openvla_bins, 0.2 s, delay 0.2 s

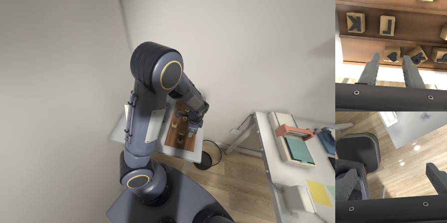R 530 200 159, 0 62 79, 81 46 -36, 110. L 133 114 706, 0 62 79, 24 -76 60, 36. Base. Head 36 52. Camera 1483, 0 -62 -79

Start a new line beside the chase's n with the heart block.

128 128 128 128 128 128 255 128 128 129 128 128 128 84 128 128 128 128 128
